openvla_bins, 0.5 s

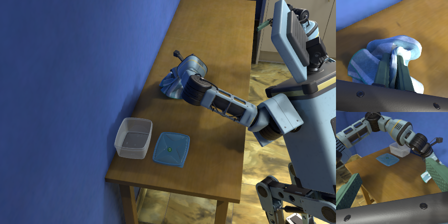R 468 -356 1715, -79 52 -32, -61 -64 47, 110. L 35 -191 1894, -39 15 91, 84 -34 42, 10. Camera 1219, -2 -75 -66

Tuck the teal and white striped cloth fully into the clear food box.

128 128 128 128 128 128 255 111 88 47 105 138 139 12
